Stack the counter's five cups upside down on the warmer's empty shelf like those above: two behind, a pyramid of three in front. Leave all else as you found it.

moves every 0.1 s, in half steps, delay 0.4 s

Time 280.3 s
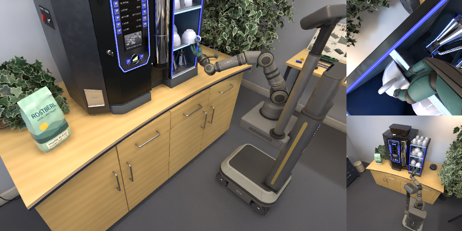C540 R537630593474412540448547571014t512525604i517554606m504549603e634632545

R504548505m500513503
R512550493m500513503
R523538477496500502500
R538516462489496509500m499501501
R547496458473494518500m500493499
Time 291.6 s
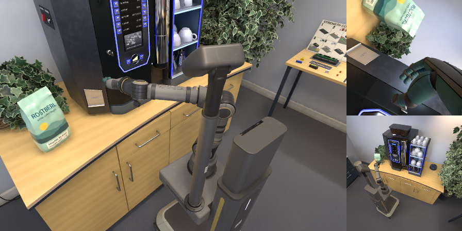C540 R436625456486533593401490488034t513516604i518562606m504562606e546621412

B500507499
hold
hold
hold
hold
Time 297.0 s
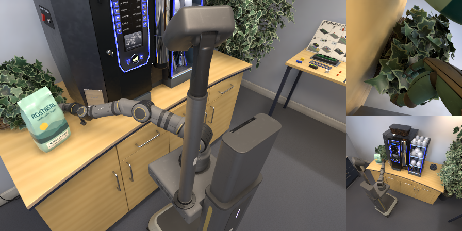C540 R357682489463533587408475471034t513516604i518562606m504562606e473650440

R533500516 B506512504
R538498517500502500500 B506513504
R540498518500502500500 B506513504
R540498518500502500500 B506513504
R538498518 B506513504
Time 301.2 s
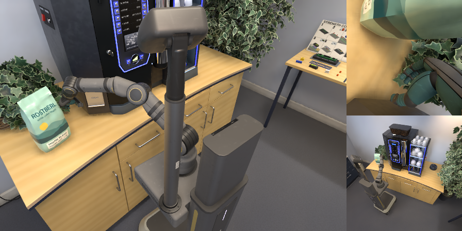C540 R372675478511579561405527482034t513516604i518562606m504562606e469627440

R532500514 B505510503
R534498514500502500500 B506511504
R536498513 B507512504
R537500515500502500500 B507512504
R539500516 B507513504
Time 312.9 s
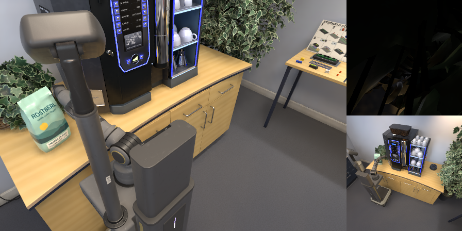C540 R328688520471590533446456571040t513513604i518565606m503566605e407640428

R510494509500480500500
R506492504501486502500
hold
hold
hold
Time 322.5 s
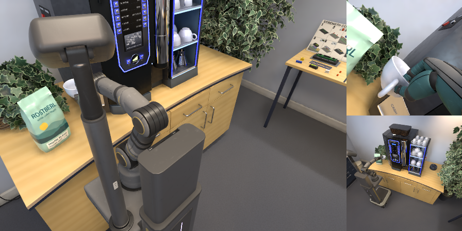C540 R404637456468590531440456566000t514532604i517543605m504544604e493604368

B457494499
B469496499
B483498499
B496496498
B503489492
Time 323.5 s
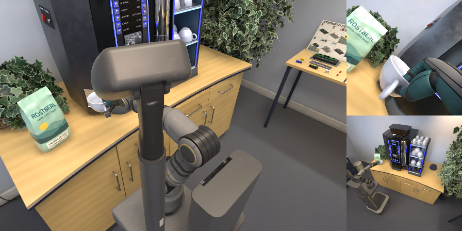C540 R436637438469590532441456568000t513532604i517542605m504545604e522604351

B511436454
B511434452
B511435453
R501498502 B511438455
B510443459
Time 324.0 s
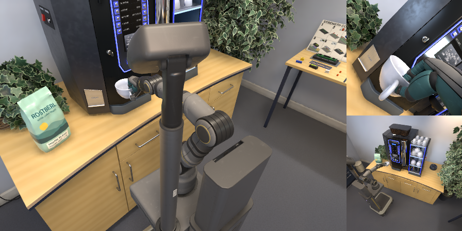C540 R469637473474590536452456576000t513532604i517542605m504545604e539604373

B509450464
B508459470
B506470478
B503481487
hold
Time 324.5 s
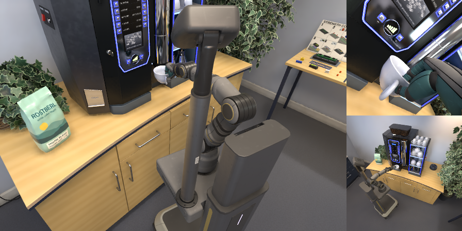C540 R508637504480590539465456583000t513532604i517542605m504545604e561604394

hold
hold
hold
hold
hold
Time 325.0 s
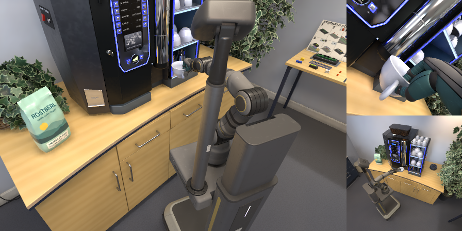C540 R520637511482590540469456584000t513532604i517542605m504545604e568604399

R497500499497500499500
R489504489488506497500
R478510479473512492500
R468518470453524487500
R462522468439532485500
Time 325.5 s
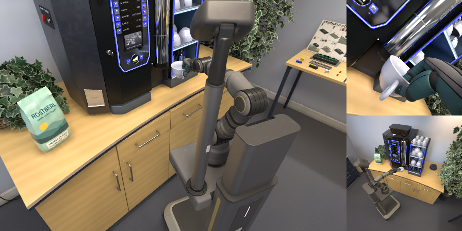C540 R519637511482590540468456584000t513532604i517542605m504545604e568604399

R467524475431542486500
R473522483429546491500
R484520494429550498500
R492518501432552503500
R503514512434556509500
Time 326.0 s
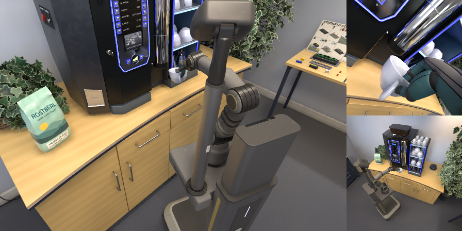C540 R513642504496600507484492598000t513532604i517542605m504545604e557601405

R510512518436556512500
R517508525437558520500
R520506531441558525500
R524500535443560531500
R525498539448560535500
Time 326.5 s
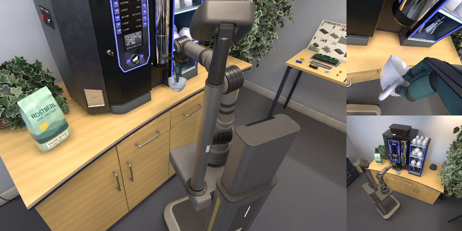C540 R511646503488592461520540589000t513532604i517543605m504545604e551598430

R531494541452560540500
R532492545458562544500
R535490550461562547500
R535486552467562551500
R535484557472560556500
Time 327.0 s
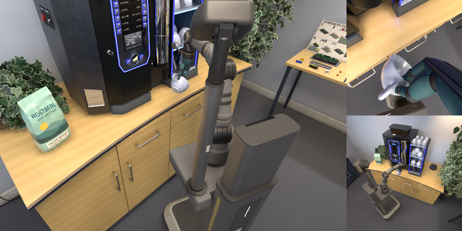C540 R515647509447560440539580546000t513532604i517543605m504545604e553603449

R535480557477562558500
R535478561482562560500
R535476566489562561500
R532470569496560562500
R531462572501560563500
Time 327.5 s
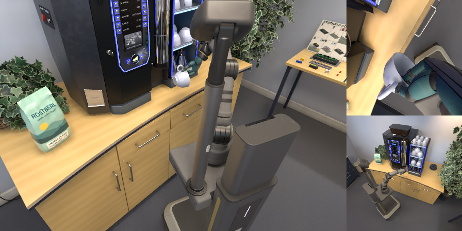C540 R521644521408516465515599506000t513532604i517543605m504545604e560606455

R526458576508560564500
R524454581512558564500
R522448586519556566500
R521442591525556563500
R523436595530554561500
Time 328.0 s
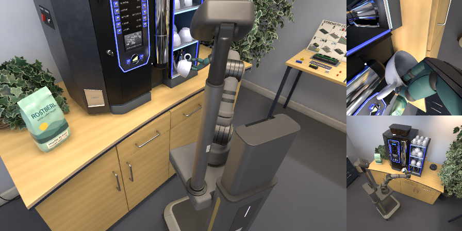C540 R528636537406467512468595503000t513532604i517543605m504544604e565606454

R522432597536550559500
R519426594540544557500
R511424587542540552500
R505434574536532543500
R501448558529524531500
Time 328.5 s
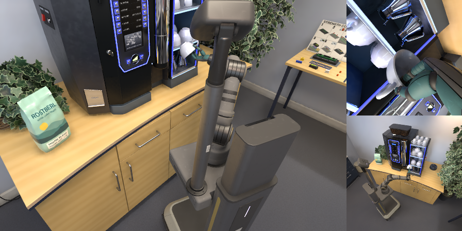C540 R534620561450421535434561543000t513531604i517542605m504544604e567610460

R497468534519514518500
R495482513
hold
hold
hold
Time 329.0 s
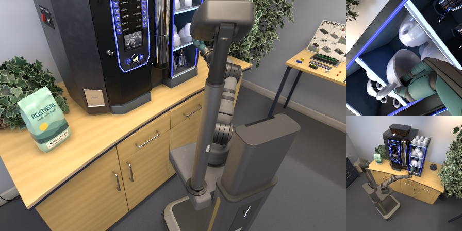C540 R537607577483404521433527569000t513531604i517542605m504544604e567621472

hold
hold
R499496498t504520492m499497499
R497496499
hold
Rm500499500
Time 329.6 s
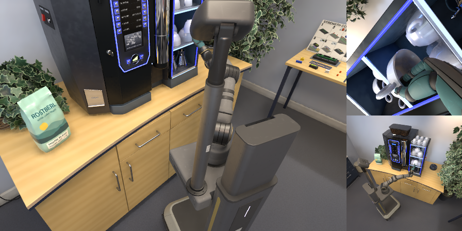C540 R536606577485403519434524571000t513531604i517542605m504544604e567621473

hold
hold
R483498516501498502500
R466500532
R449502548500496500500
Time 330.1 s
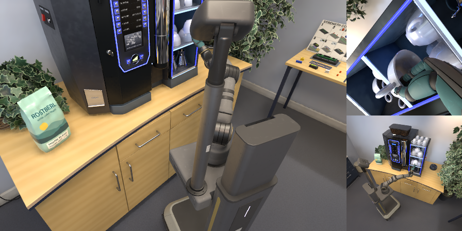C540 R536606577485403519434524571000t513531604i517542605m503544604e566621473

R442504553
R441504556500496500500
R444508552
R459512537494498496500
R476516519490500491500
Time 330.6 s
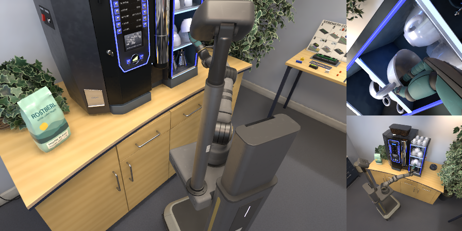C540 R530606583485403519432524570000t513531604i517542605m503545604e563629479

R493520503486500487500
R501524497483500486500t502520491i499485493m500497499
R507528495482500484500
R506528493485500485500
R505518496489500489500
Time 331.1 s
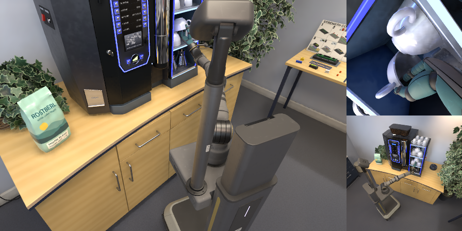C540 R520609592481404522432529568000t513531604i517542605m503545605e557637484

Rt502517493i497485494
R500506500
hold
Rt502519492i496488494
R503504501497500497500t502515494i497491496m500497498
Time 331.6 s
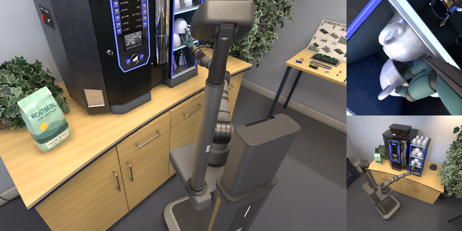C540 R520614591471410532436543563000t513533604i519543606m503546606e560630481

R504504500492500492500t501505498i498497499m500499499
R506504498487500486500t500501500i499501500m500501500
R507502495484500483500t500499500i500502501m500501500
R507500495481500482500t500499500m500502500
R508500494480500483500t501499499i500502501m500503500
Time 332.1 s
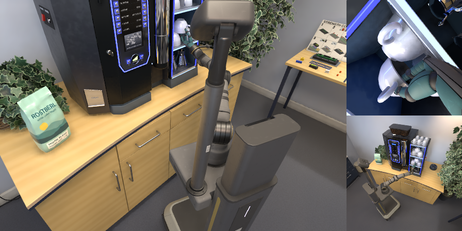C540 R520614591471410533436544563000t513530604i522541605m503545605e560630480

R506502493479500481500t501497499i500506500m500506500
R504508494476500475500t501491499i498517498m500510500
R504514494474500474500t500491500i497516498m501509500
R514512483476500475500t500495500i498510499
R531508470479500481500t500501500i498502500
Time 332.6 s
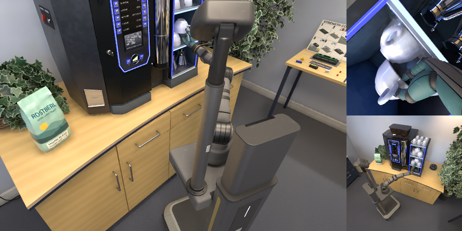C540 R521615590459420544443560556008t512526604i521545606m503548605e561623475

R545504457486502487500i499498501
R552500448489500489500
R564498436492500492500
R573494427493500494500
R572494430496500495500
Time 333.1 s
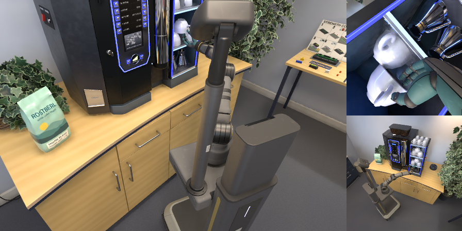C540 R525618586447437557455578544026t513520604i518559605m504558605e561615467

R557496441496498495500
R534498464
hold
hold
hold
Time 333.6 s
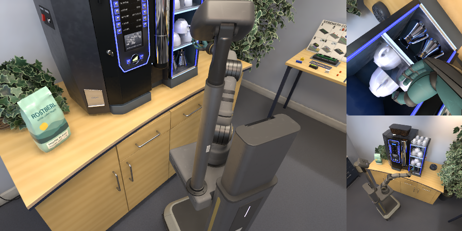C540 R541618570444444561460583539024t513521604i518558606m504558605e563606454

hold
hold
R501500502
hold
hold
R501500502
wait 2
R517500484t500494501i500506500m500506500
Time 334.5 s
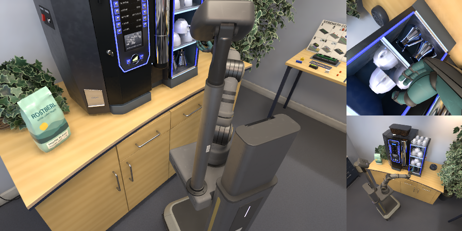C540 R543618568443444560460583539024t513521604i518558606m504558605e564605453

R536500463t500488501i500512500m500512500
R562500441t500483500i500517499m500516500
R575500431t500482500i500518500m500518500
R570500435t500483500i500518500m500518500
R553500447t500484499i500514499m500516500
R531500470i500509498
hold
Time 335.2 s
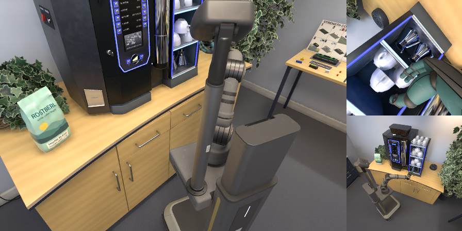C540 R553618559443444561460583539056t513505605i518574606m504574605e564603447

hold
hold
hold
hold
hold
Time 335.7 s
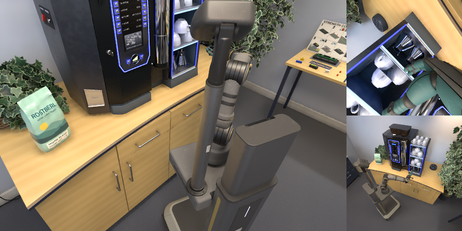C540 R560618552443444561460583539081t513490603i518589604m503589606e564601443

hold
hold
hold
hold
hold
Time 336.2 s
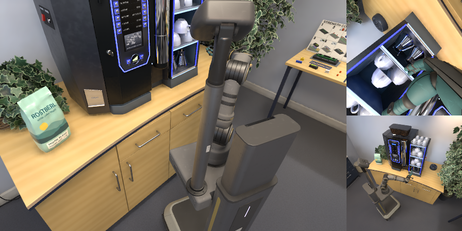C540 R560618552443444560460583539081t513490603i518590604m503590606e564601443

hold
hold
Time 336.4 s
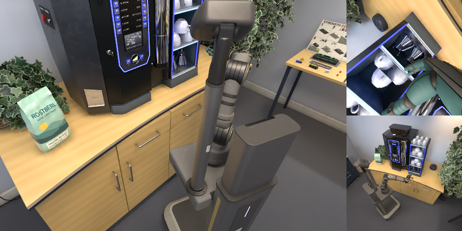C540 R560618552443444560460583539081t513490603i518590604m503590606e564601443

hold
hold
hold
hold
hold
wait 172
done
